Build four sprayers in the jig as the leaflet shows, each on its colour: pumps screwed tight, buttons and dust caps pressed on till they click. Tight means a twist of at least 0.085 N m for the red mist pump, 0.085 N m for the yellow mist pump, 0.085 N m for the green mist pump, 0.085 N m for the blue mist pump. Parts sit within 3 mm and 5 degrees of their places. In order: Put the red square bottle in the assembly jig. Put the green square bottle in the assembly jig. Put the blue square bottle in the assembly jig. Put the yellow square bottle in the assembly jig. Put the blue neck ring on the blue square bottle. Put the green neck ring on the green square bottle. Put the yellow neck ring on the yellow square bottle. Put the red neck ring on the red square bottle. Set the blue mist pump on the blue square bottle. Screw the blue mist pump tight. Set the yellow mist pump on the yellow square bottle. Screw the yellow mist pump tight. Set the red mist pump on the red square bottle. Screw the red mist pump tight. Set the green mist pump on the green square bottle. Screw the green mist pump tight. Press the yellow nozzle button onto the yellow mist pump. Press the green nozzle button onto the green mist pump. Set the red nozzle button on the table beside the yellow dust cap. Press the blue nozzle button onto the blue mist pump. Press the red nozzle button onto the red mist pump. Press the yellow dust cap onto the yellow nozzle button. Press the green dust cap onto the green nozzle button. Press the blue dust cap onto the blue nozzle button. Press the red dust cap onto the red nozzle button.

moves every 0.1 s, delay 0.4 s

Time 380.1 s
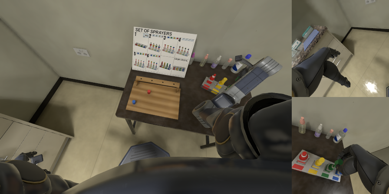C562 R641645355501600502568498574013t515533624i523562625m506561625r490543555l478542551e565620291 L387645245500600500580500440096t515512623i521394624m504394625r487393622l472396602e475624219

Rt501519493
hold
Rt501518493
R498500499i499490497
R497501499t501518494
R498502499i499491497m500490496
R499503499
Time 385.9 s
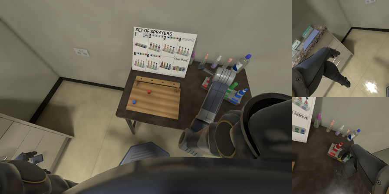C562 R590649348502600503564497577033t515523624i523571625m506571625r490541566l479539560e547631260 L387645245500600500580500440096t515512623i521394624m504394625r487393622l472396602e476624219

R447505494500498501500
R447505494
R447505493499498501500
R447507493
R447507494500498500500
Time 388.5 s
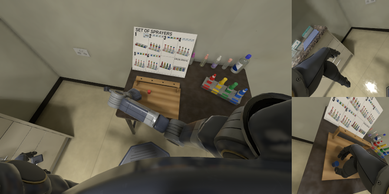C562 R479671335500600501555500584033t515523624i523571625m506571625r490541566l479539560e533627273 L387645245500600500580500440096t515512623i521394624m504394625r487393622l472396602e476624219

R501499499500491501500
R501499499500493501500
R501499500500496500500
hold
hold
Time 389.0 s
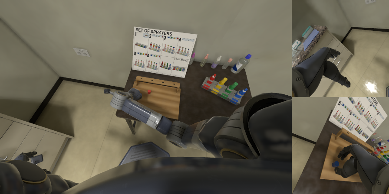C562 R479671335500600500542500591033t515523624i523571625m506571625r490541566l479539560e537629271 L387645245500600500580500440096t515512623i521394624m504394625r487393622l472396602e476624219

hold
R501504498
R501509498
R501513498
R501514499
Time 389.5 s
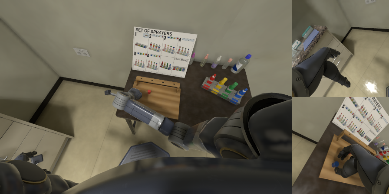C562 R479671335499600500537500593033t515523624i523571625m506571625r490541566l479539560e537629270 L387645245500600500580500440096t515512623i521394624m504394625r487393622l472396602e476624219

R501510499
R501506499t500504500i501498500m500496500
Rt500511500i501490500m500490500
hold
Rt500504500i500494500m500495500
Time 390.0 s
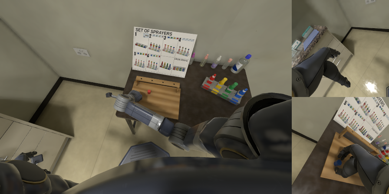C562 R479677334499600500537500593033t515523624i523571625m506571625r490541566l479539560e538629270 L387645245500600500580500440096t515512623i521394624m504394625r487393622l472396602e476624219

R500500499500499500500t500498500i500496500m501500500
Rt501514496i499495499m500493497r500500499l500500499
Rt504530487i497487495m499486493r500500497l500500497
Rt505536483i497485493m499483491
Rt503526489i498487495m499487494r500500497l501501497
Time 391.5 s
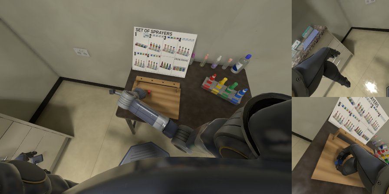C562 R490668336499600501540500592013t515534623i524562625m506561625r490541558l479540553e543630265 L387645245500600500580500440096t515512623i521394624m504394625r487393622l472396602e476624219

R552490502501505499500t502520493i497489496
R553490500500506499500
R553490500500506500500t502519493m500489495
R552491501501505500500
R551491501500506499500
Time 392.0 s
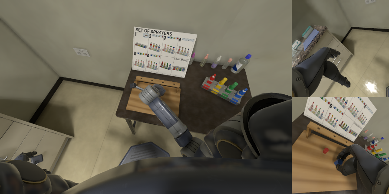C562 R519662338500600501549499587013t514534623i524562625m506561625r490542556l478542551e551631252 L387645245500600500580500440096t515512623i521394624m504394625r487393622l472396602e476624219

R551490501500506499500t502521492
R551490502501505499500
R551491502501505499500
R552492503500506500500
R552491503500506500500
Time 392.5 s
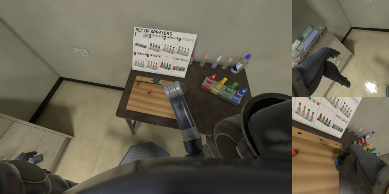C562 R548657339500600501559499581013t514533624i524561625m506561625r490542556l478542551e551630244 L387645245500600500580500440096t515512623i521394624m504394625r487393622l472396602e476624219

R552490503501506499500
R552490502501506499500
R551491501500505500500
R551491503500505500500
R552491505500506499500
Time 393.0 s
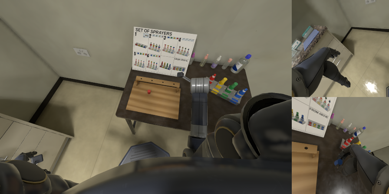C562 R577652341501600502567498574013t514533624i524562625m506561625r490542556l478542551e548631249 L387645245500600500580500440096t515512623i521394624m504394625r487393622l472396602e476624219

R552490504501506499500
R552490502501506499500
R552490501500506499500
R553490500500505499500
R553491500501505499500
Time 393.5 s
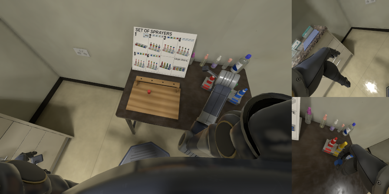C562 R606647343501600502574498567013t514533624i524562625m506561625r490542556l478542551e548630266 L387645245500600500580500440096t515512623i521394624m504394625r487393622l472396602e476624219

R552492501501506499500
R551495501501506499500
R549498501501505499500
R540505501500504499500
R528512500500503499500
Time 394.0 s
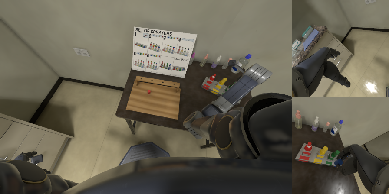C562 R635643344501600502581498559013t514533624i524562625m506561625r490542556l478542551e558624285 L387645245500600500580500440096t515512623i521394624m504394625r487393622l472396602e475624219

R514513499
R504510499
R499505499
R498501499
hold
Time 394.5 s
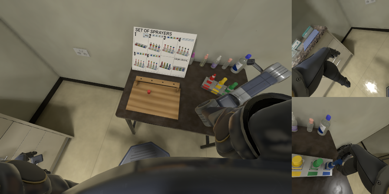C562 R654647345502600502585498553013t514533624i524562625m506561625r490542556l478542551e567618293 L387645245500600500580500440096t515512623i521394624m504394625r487393622l472396602e475624219

hold
hold
hold
hold
hold
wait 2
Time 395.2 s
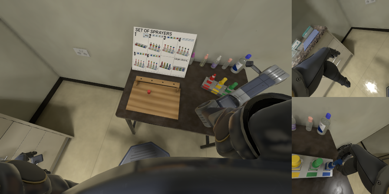C562 R654648345502600502585497553013t514533624i524562625m506561625r490542556l478542551e567619292 L387645245500600500580500440096t515512623i521394624m504394625r487393622l472396602e475624219

hold
R500501499
R500503499
R499504499
R499504499
R499504499
R499504499
R499504499
R499504499
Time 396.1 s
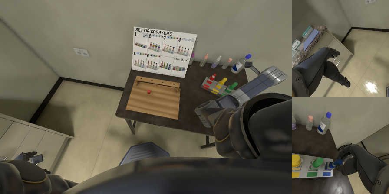C562 R654650345502600502585497553013t514533624i524562625m506561625r490542556l478542551e567619292 L387645245500600500580500440096t515512623i521394624m504394625r487393622l472396602e475624219

R500505499
R500505499
R500504499
R499504499
R499504499
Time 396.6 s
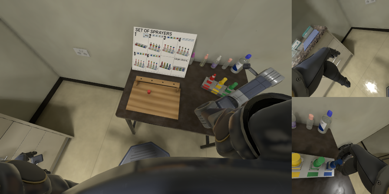C562 R654653345502600502584497553013t514533624i524562625m506561625r490542556l478542551e567620291 L387645245500600500580500440096t515512623i521394624m504394625r487393622l472396602e475624219

R499505499
R499507499
R499509499t503522492i498488496m499488495
R499511499
R499512499i498487496
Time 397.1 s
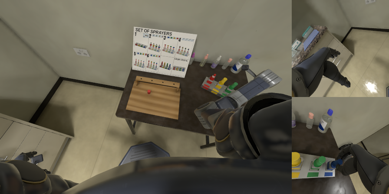C562 R655655346503600503585496553013t514533624i524561625m506561625r490542556l478542551e567620291 L387645245500600500580500440096t515512623i521394624m504394625r487393622l472396602e476624219

R500500499500500500500
R500500499499500501500t504523491
hold
hold
hold
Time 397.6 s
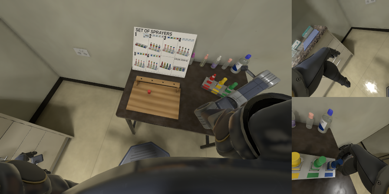C562 R655655346503600503585495553013t514533624i524561625m505560625r490542556l478542551e567620291 L387646245500600500580500440096t515512623i521394624m504394625r487393622l472396602e476624219

hold
Rt504521493i497489496m500490496
R500500499500500500500t503520493
hold
Ri498489496m500491496
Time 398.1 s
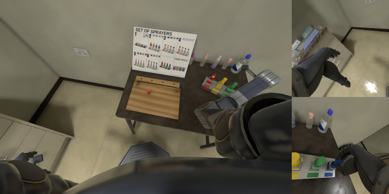C562 R655655346503600503585496553012t514533624i524561625m505560625r490542556l478542551e567620291 L387645245500600500580500440096t515512623i521394624m504394625r487393622l472396602e476624219

hold
Rt502516495i499492497m500493497
R499501499t501505499i500497499m500498499
R498501498500500501500t500499500i500501500m500501500
Rt500498500i499502500m500502500
Rt500497500i499504500m500503500
R500501499t500496500i500504500m500504500
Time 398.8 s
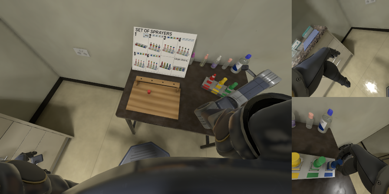C562 R655655346503600503585496553014t514532624i524561625m505560625r490542556l478542551e567620291 L387645245500600500580500440096t515512623i521394624m504394625r487393622l472396602e475624219

R500500499t501492500i500509500m500510500r500500503l501498502
Ri500506500m501508500r500499504l501497503
Rt501496500r500498507l501498506
Rr500500504l500499505
Rr500500504
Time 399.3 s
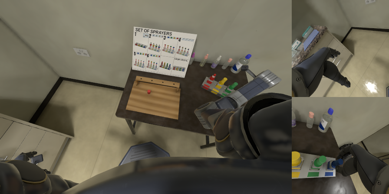C562 R654656345502600502585497553025t514527624i523567625m505566625r490542556l478541551e566620290 L387645245500600500580500440096t515512623i521394624m504394625r487393622l472396602e475624219

Rr500500502l500500502
R499497499r500500502l500500502
R499491499r500500502
R498485499
R494479500500501500500r500499501
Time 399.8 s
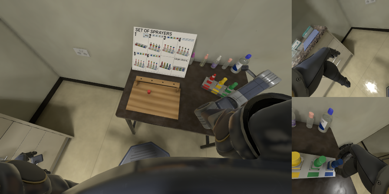C562 R654656345502600502585497553033t515523624i523571625m506571625r490541564l478539558e566620290 L387645245500600500580500440096t515512623i521394624m504394625r487393622l472396602e475624219

R486475500r500499501
R470480501500502500500
R454489502500504500500
R446496503500505501500
R444500502500505501500
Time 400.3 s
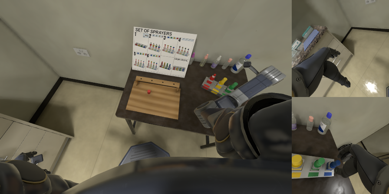C562 R651647346502600503585497552033t515523624i523571625m506571625r490541566l478539559e565620291 L387645245500600500580500440096t515512623i521394624m504394625r487393622l472396602e475624219

R444503502499505501500
R444504503499505501500
R445504504500505501500
R446505504500505501500
R446504503499504501500
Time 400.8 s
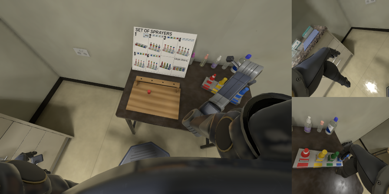C562 R623645347502600502589497545033t515523624i523571625m506571625r490540566l478539559e551627281 L387645245500600500580500440096t515512623i521394624m504394625r487393622l472396602e476624219

R446504503499504501500
R446505503500505501500
R446505503500505501500
R446505502499505501500
R446506501499505501500
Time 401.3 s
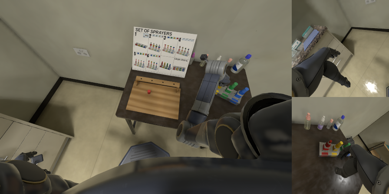C562 R593647350502600502593498537033t515523624i523571625m506571625r490540566l478539559e545629271 L387645245500600500580500440096t515512623i521394624m504394625r487393622l472396602e476624219

R447505502500505501500
R447503504500504501500
R446504503499504501500
R446505502499505501500
R446506502500505501500
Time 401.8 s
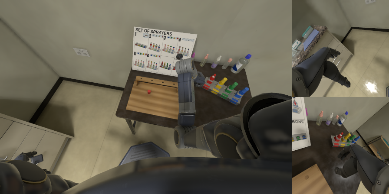C562 R563650351501600502596498527033t515523624i523571625m506571625r490540566l478539559e542629270 L387645245500600500580500440096t515512623i521394624m504394625r487393622l472396602e476624219

R446506502500505501500
R447508503500505501500
R448511504500504501500
R450517503500504501500
R454521502500504501500
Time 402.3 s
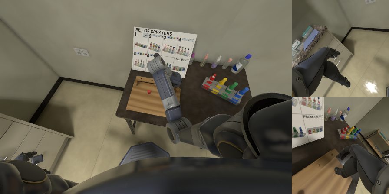C562 R533654353501600501598499518033t515523624i523571625m506571625r490540566l478539559e533626278 L387645245500600500580500440096t515512623i521394624m504394625r487393622l472396602e476624219

R465525502500504501500
R478527502
R490522501500501501500
R498515500
R501507500
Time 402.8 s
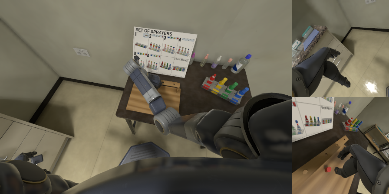C562 R507664354501600501600499510033t515523624i523571625m506571625r490540566l478539559e521619285 L387645244500600500580500440096t515512623i521394624m504394625r487393622l472396602e476624219

hold
hold
hold
hold
R502500500
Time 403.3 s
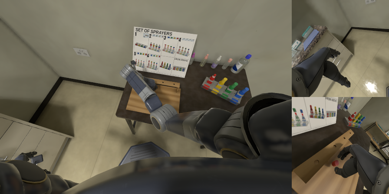C562 R504671355500600501600500509033t515523624i523571625m506571625r490540566l478539559e519618286 L387645244500600500580500440096t515512623i521394624m504394625r487393622l472396602e476624219

hold
R502500500
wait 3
R500503499
R500508498
R501512499
